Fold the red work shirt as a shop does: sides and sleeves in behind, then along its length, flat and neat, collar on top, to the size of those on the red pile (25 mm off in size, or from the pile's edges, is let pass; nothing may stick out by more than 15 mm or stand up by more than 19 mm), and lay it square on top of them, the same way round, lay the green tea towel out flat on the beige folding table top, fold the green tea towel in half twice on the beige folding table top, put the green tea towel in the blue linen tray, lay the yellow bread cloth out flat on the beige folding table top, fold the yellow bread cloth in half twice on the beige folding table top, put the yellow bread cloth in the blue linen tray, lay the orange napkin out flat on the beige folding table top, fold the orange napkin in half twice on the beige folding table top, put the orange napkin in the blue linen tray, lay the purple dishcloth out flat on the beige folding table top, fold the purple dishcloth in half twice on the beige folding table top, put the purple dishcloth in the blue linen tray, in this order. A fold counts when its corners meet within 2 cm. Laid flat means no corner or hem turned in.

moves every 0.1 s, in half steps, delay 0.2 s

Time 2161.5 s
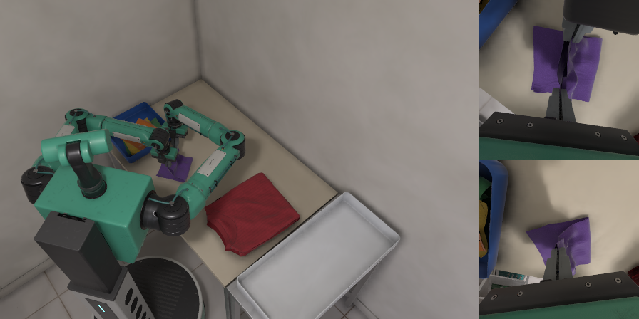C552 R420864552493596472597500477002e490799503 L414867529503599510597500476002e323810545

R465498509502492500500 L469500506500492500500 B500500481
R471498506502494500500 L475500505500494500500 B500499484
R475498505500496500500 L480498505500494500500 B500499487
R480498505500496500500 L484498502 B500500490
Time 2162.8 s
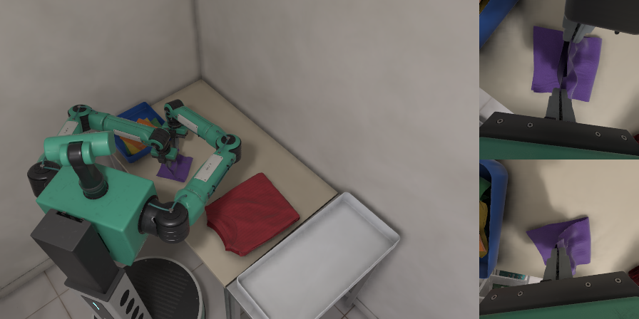C552 R420864552493596472597500476002e486800499 L414867529503599510597500476002e324809550

R523484491 L522484487
R529480488 L530480484
R533476487 L534478481
R535476489 L536478481
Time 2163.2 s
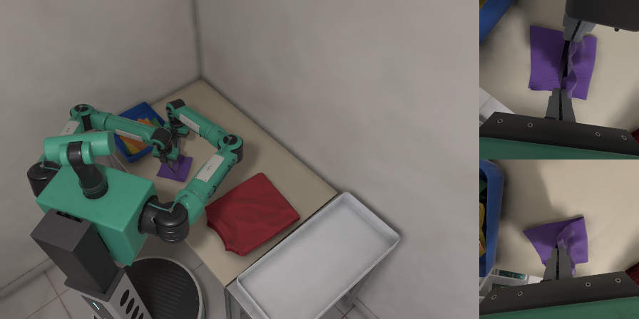C552 R423862551493596472597500476002e489799498 L417865528503599510597500476002e327808550

R535478487 L536478481
R537482487 L536480481
R537486487 L536484483502500500500
R539492487500500502500 L538490483503500504500
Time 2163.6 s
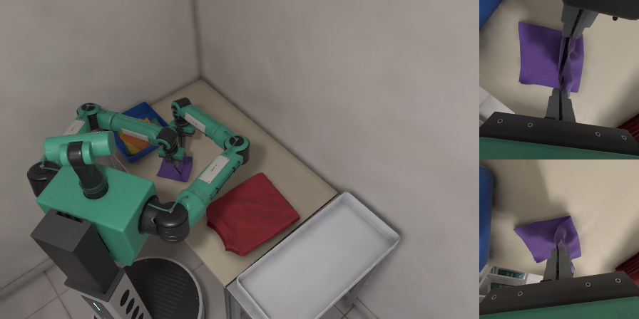C552 R430858549493596472597500476002e495796494 L425860525502599510597500476002e336807550

R539498487501500506500 L538496483501500506500
R539502487501500508500 L538502483501500506500
R541506486501500506500 L538506485501500506500
R541510486503500506500 L536510485503500506500
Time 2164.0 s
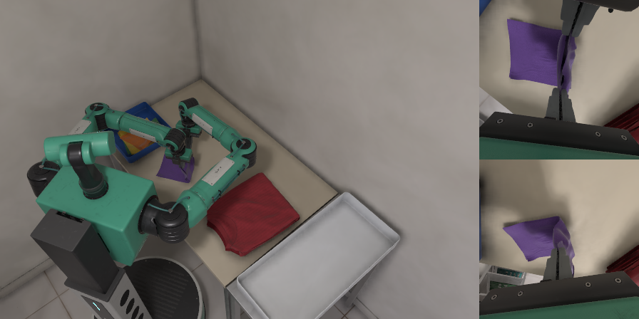C552 R438856546491596472597502476002e502796490 L433858522500599511597503476002e346805549

R541512486503500506500 L536510485503500506500
R539514487503500508500 L536512485501500508500
R535516489501500508500 L534514485501500508500
R535520489501500506500 L533520487501500506500
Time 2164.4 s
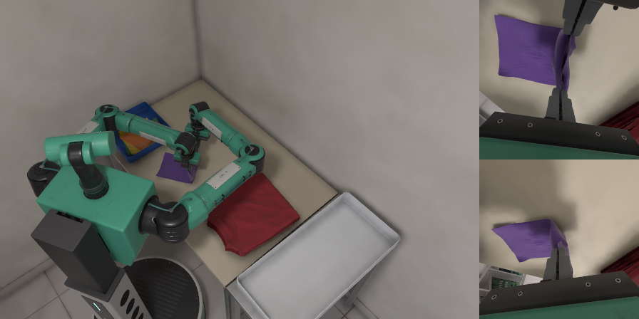C552 R448859543486595474597508476002e511798482 L442861518495599512597508476002e360805544

R533522491503500504500 L531522488501500504500
R531526492503500506500 L529526488501500506500
R531526492503500506500 L527526488503502506500
R527524492503500506500 L523524489503502504500
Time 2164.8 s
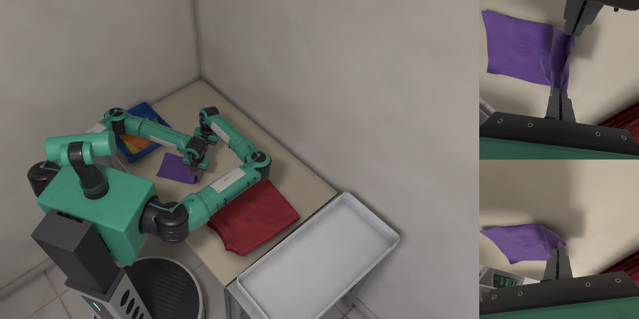C552 R456863541481595474596513476002e516801476 L449865516490599513596513477002e369806540

R523520493 L519520491501500504500
R514514496500500502500 L511514494
R508508497500500502500 L505508495
L499504496500500500500
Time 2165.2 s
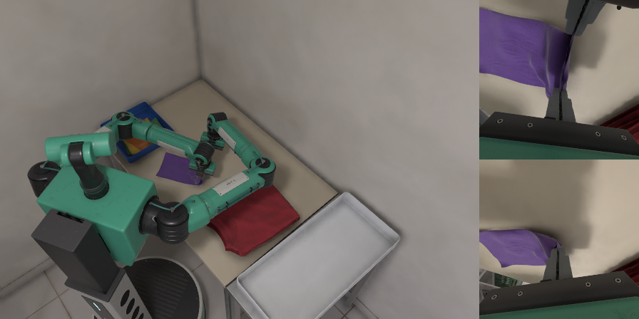C552 R462869540478594475596516476002e518804472 L454870515486598514596517476002e375808536

hold
hold
R498498500 L498498498
hold
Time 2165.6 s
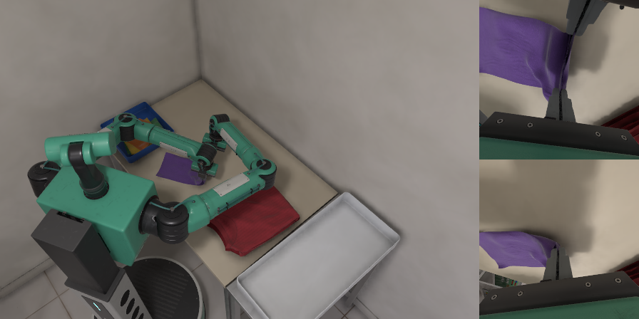C552 R462870540477594475596517477002e519804472 L455871514486598515596518477002e375808536

R500498500 L499500496
R502500500 L501502496
R506504497502500502500 L505504495
R510508497 L509508495
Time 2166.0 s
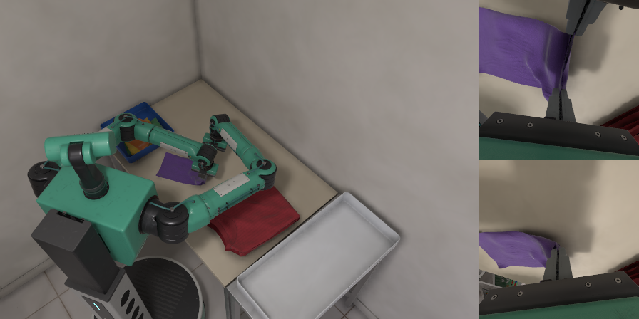C552 R463870540477594475596517477002e519804472 L456871514486598515596518477002e376808536

R514510496502500502500 L513512494498500498500
R516512496501500504500 L515514494499500496500
R516514496501502504500 L515514494
R516516496503502504500 L515516494
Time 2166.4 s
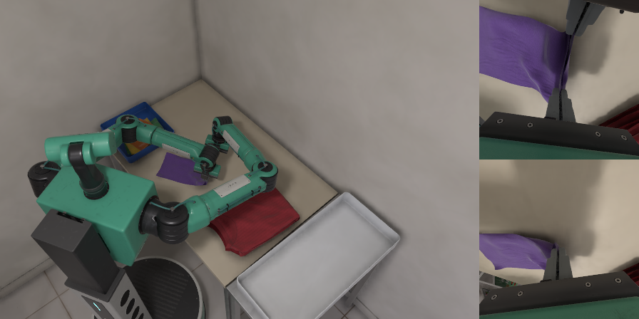C552 R466872539475594476595520477002e520806469 L459874514487598514596517477002e378809534

R514518496503500504500 L515516494498502498500
R514518496503500506500 L516516496497500496500
R510516497503500506500 L512516496
R508514497 L508514497500500498500
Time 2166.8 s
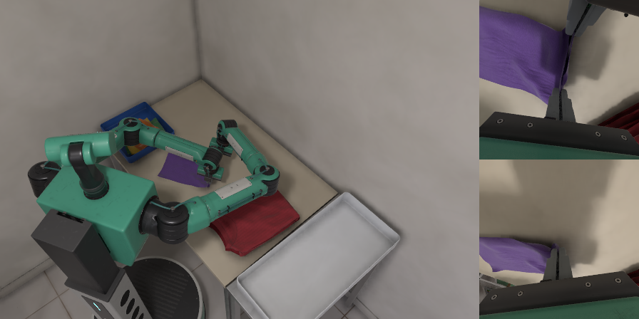C552 R469877538472593477594523477002e522808467 L463877513488598514596515476002e381811532

R506510497500500502500 L505510495
R502504498500500502500
L500502498
hold
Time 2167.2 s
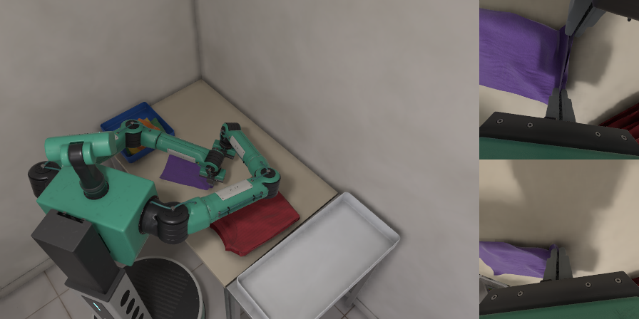C552 R471879538470592477594525477002e522809465 L464880512489598514596514476002e382812530

hold
hold
R500498500500500500514 L498496498500500498514
R502496500 L500496498
R504496497 L504496499
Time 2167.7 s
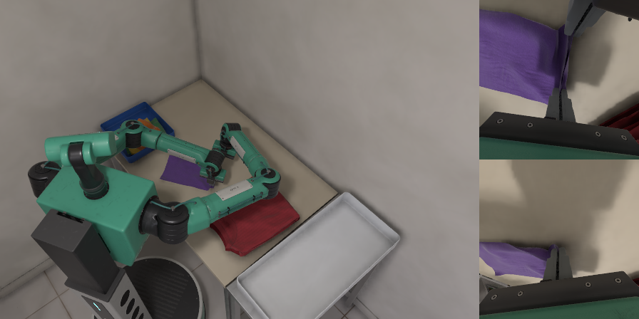C552 R471879538469592477594525477002e522810465 L465880512489598514596514476010e382813530

R508496497500500498500 L508496497500500498500
R514496496499500494500 L513494494499500496500
R518496498499500490500 L517492492497500492500e503510494
R518496496498500488500 L517492492497500490500
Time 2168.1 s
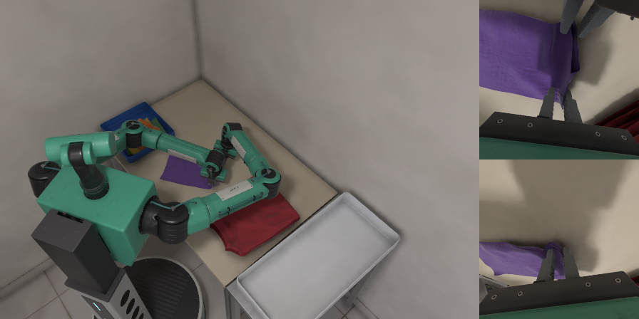C552 R473879537470593477594525477016e523809465 L466879512490599513596513476016e382812530

R518498496498500488500 L517494494499500490500
R520498495497500490500 L519496491499500492500
R520496495497500490500 L521496491499500492500
R518494498499500490500 L519494493499500492500
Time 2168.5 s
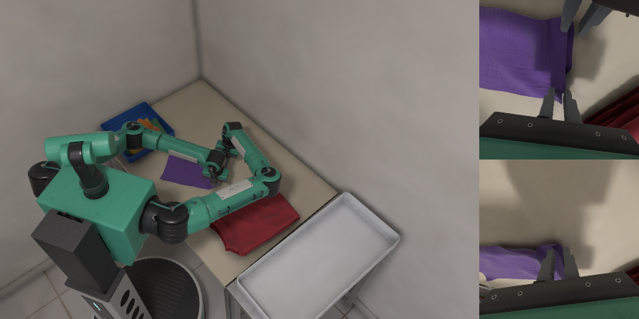C552 R478879537478594475596516476016e523807465 L471878511496599512597506476016e383814529

R516492498499500490504 L513492494499500492500
R514490498497500490500 L511488494499500494500
R510488497497500492500 L509486495499500496505
R506484499499500492500 L508484497
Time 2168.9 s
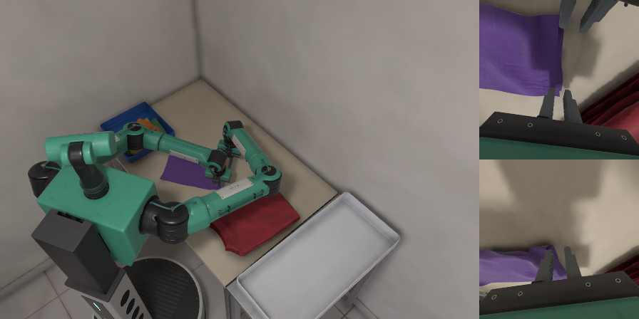C552 R481878536484595474597510476020e523806465 L474877509501599511597502476016e384814528

R504480499499500492500 L504482497
R502476500499500492500 L502480498
R500476498499500494500 L500478498
R500478498499500494500 L500480498
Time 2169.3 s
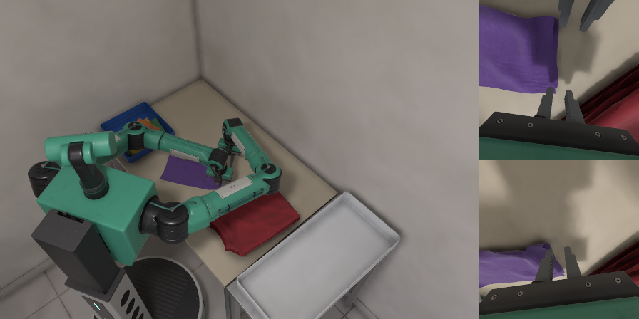C552 R483874537489596473597504476020e523803467 L476874509502599511597501476021e385812528

R502480500497500494500 L500484498500500500503
R500486500 L500488498
R498492498 L498492498500500500497
hold
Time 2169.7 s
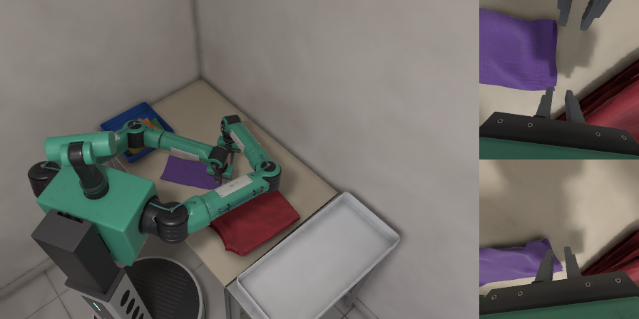C552 R484871537493596472597500476020e523801467 L477871509502599511597501476024e386810528

R498496498
hold
L498498500
hold
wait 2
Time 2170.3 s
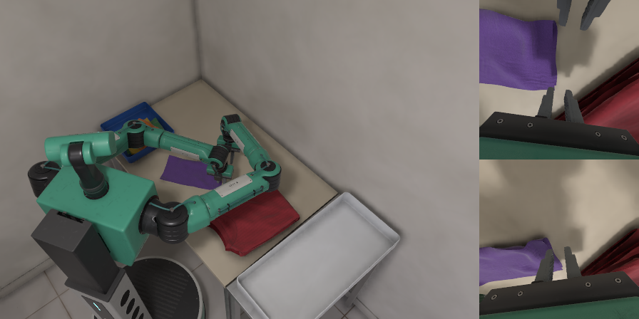C552 R484870537493596471597500476020e523801467 L477871509502599511597501476019e386810528

R492496499500500498504 L492496499500500498505
R482496502 L482496502
R465494507502498500500 L467496507500498500500
R451494509502498500505 L455494510500498500504
R437492511502496500500 L443492512500498500500
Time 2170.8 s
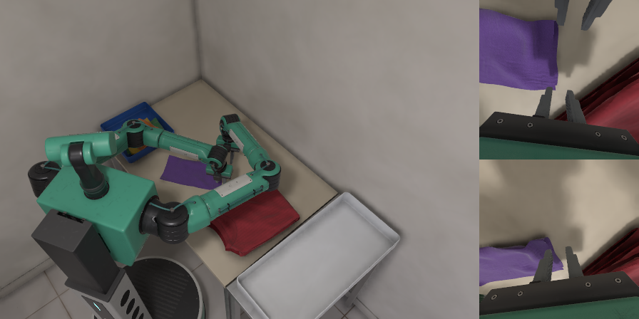C552 R482870537493596471597500476024e522801468 L475870509503599510597500476024e384810529

R429490514502496500504e471496536 L433490513500496500504
R425490514 L429490516e440506534
R425492514500498500504 L429490516500496500504
R425494514500496500500 L427496516
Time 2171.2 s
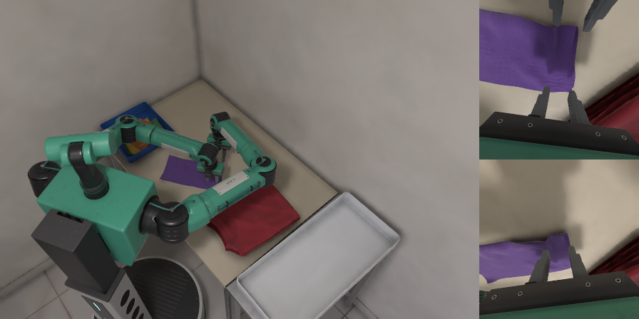C552 R469869540494596473598500478033e516800476 L463869512503599511598500478032e372810538

R427496514502498500503 L427498516498498502503
R427498514 L426500516
R425500514500500500503 L426500516500500500503
R425502512 L427502516
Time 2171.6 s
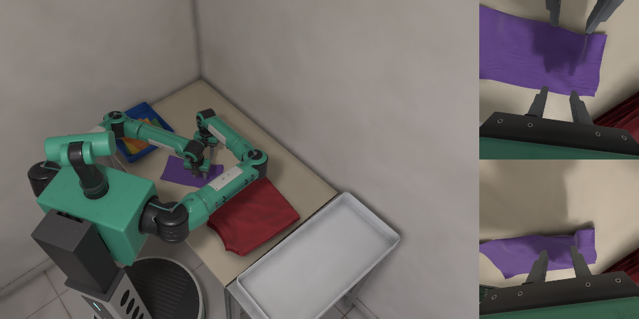C552 R455868543495596473598500480040e510801482 L450868515502599510598500480039e362810542

R423502513500500500503 L428504518500500500503
R425502512 L427504516
R427504512502500500503 L427504516500500502503
R427508512 L427506516e429508510
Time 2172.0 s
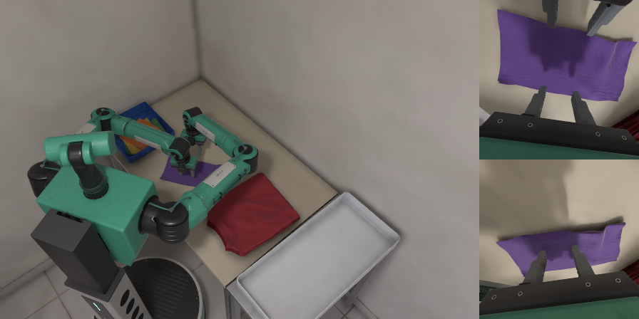C552 R440868546495596473598500480046e501802489 L435869519503599510598499480045e347810547

R431510511 L429510516
R431514509 L431514515500500498500
R433518509500500498500 L433518515
R442520506 L443522512498500498500
